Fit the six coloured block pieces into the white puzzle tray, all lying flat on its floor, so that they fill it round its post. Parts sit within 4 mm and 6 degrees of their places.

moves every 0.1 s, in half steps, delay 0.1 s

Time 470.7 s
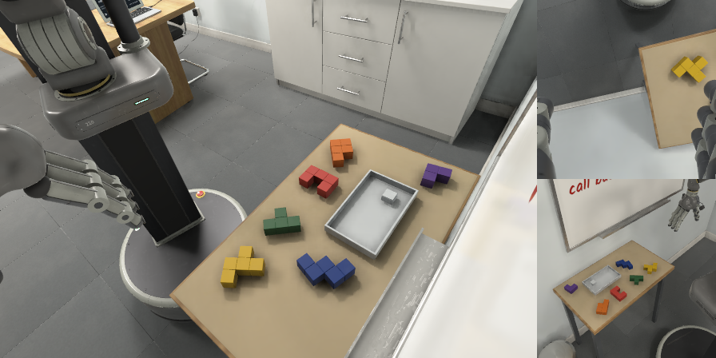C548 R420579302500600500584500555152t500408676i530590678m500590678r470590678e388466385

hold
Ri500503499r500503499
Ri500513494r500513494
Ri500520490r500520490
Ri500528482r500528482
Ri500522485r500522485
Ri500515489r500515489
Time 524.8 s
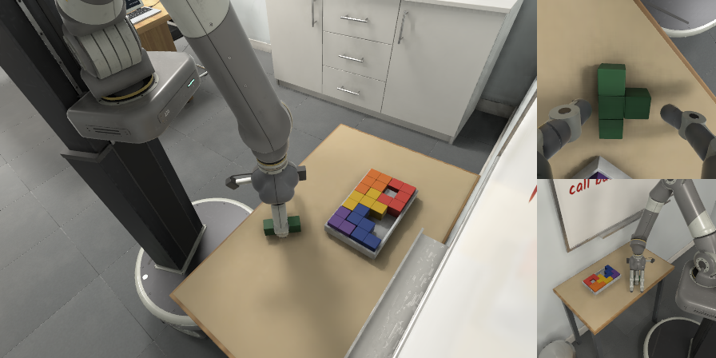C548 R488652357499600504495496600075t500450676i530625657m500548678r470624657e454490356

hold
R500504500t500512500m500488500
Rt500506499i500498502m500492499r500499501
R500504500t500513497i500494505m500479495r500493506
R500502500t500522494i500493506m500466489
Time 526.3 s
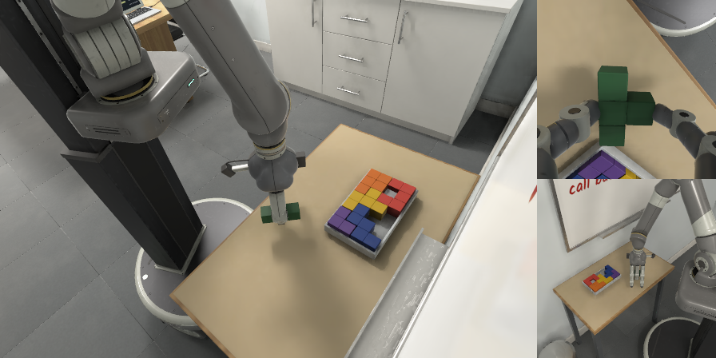C548 R488641357500600503495497600053t500461675i530601674m500537678r470600674e446482360

R502500500500498500500
R510496499500496500500i500498501r500497501
R522492496500490500500
R551492492500480500500
R579492489500470500500
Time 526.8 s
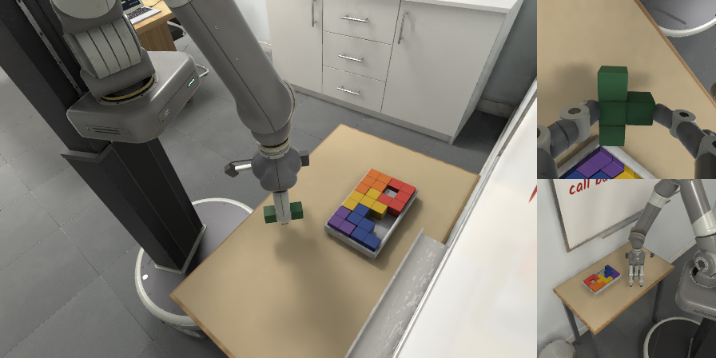C548 R492640356499600503488497599053t500461675i530595676m500537678r470595676e447483359

R604496485500458500500
R620500482500450498500
R630500483500448498500
R630498485500448498500
R618500484500452498500
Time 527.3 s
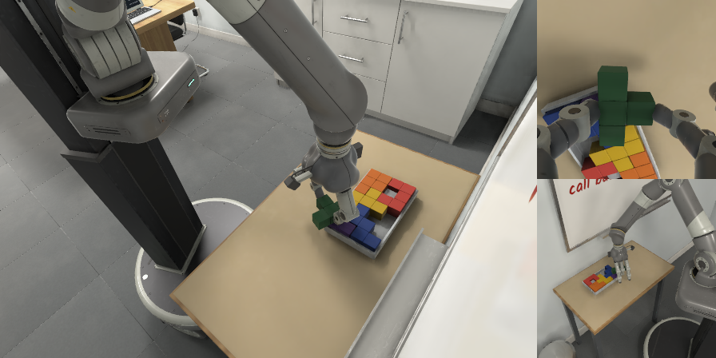C548 R523639351498600504447496584052t500461675i530594676m500537678r470594676e460498351

R600502485500460498500
R571508488500472498500
R543512494498482498500
R520514498
R506514501498498498500
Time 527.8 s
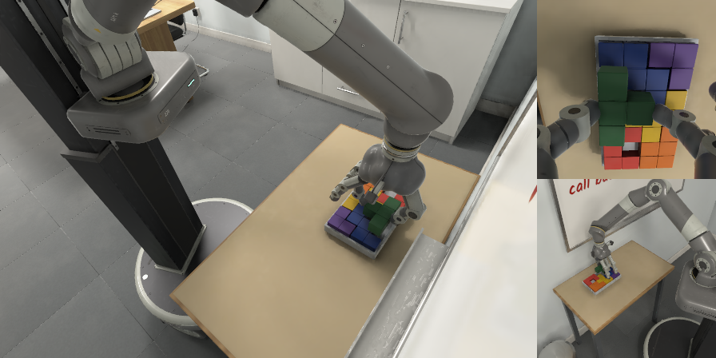C548 R544641348497600503424495565052t500461675i530594676m500537678r470594676e469510349

R500510502
hold
R498502500
hold
R500500500
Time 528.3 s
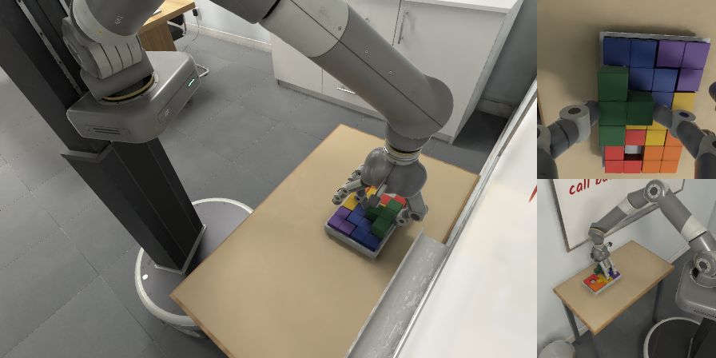C548 R544643348498600503424496565052t500461675i530594676m500537678r470594676e470511349

hold
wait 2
R500502502
R502504504500502500500
R502508502
R500510502
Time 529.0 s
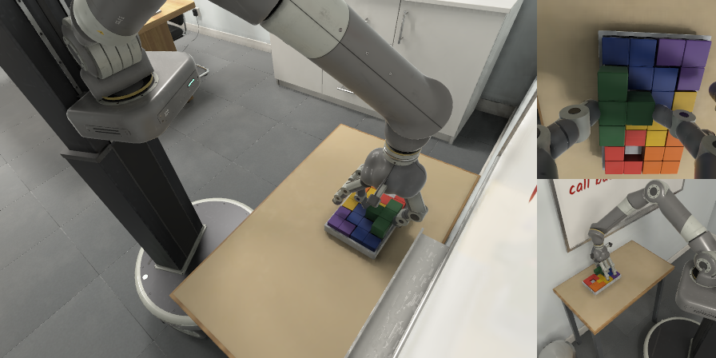C548 R545644349498600503425496566052t500461675i530594676m500537678r470594676e470512349

R496510502
R496508504
R498510502
R498510502
R500506500
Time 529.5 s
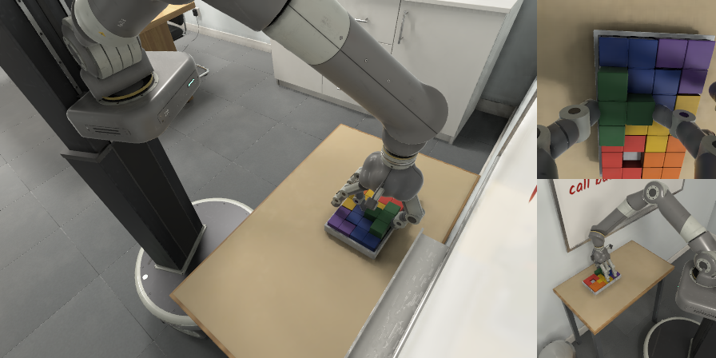C548 R544647349498600503425496566052t500461675i530594676m500537678r470594676e471513349

hold
R500500500
hold
Rt500519495m500471491
Rt500506499m500490498
R500498500t500499500m500501500
Rt500498500m500502500
R500496502t500497500m500503500
Rt500496500m500503500
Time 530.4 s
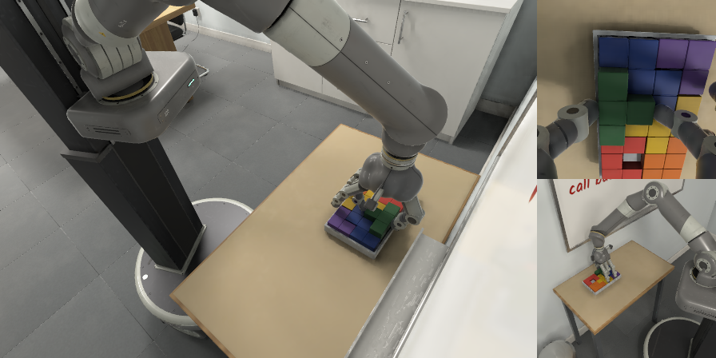C548 R544647349498600503425496566058t500458676i530594676m500539678r470594676e471513349

Rt500492500i500514493m500508500r500514493
Ri500520489r500517491
Ri500522487r500521488
Ri500516489r500518488
Ri500512491r500513490
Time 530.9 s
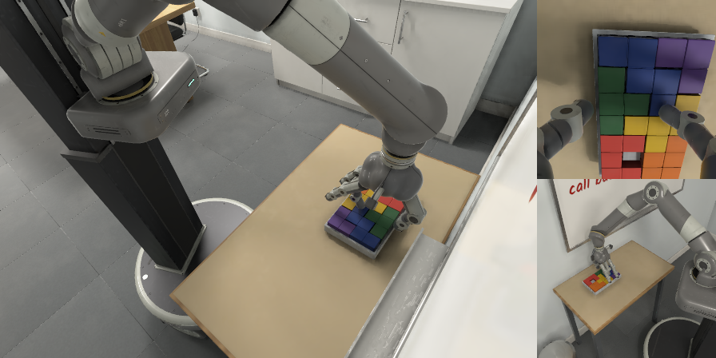C548 R544647349498600503425496566072t500451676i530617664m500547678r470616664e471513349

R500492500r500508493
R500480500i500505496
R498464500r500503498
R490450503t500495500m500505500
R473438512t500487500m500513500
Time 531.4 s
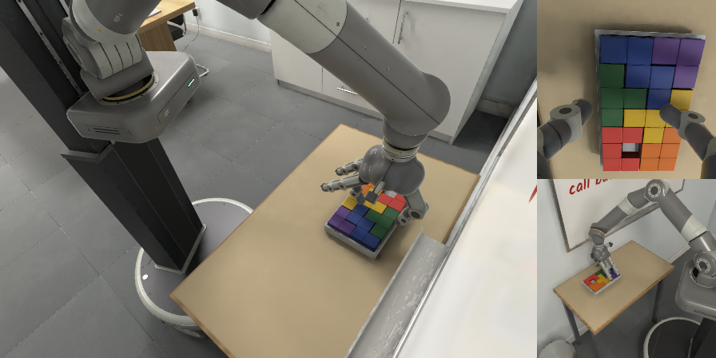C548 R543639350498600503425497566074t500450676i530624658m500548678r470625657e468507350

R454432520t500484500m500515500
R435428529m500512500
R421430533t500493500
R419438533
R431448530
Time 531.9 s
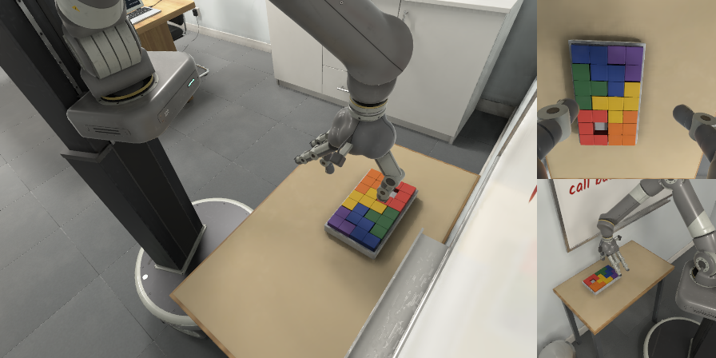C548 R525620357499600502425498566104t500435676i530623658m500563678r470625657e451487357

R454466518
R477482508
R492494503
hold
hold
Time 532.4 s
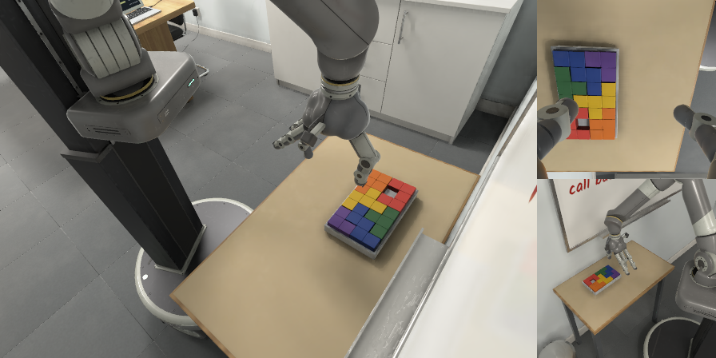C548 R518615360498600503425497566104t500435676i530623658m500563678r470625657e445481360

hold
hold
hold
hold
hold
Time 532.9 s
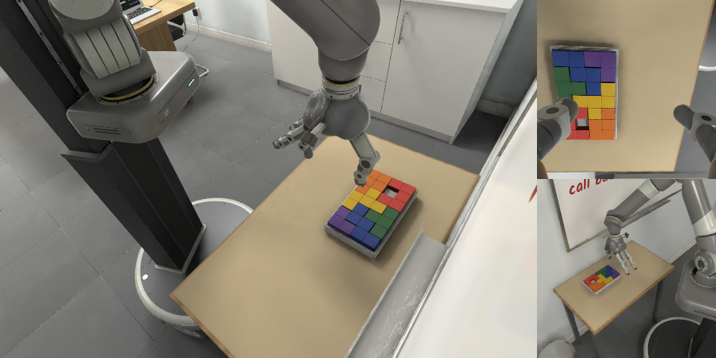C548 R519615360498600503425496566104t500435676i530623658m500563678r470625657e445481360

hold
hold
hold
hold
hold
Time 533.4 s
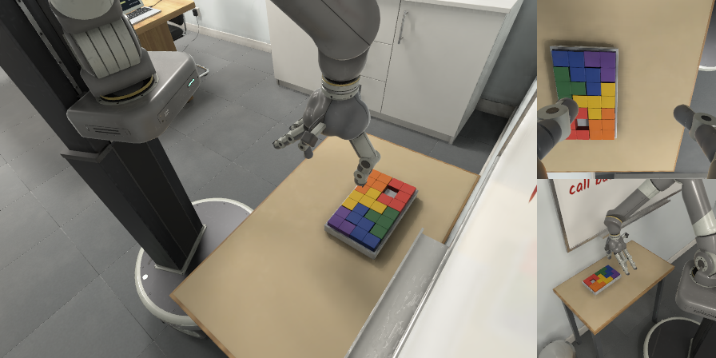C548 R519615360498600503425496566104t500435676i530623658m500563678r470625657e445481360

done
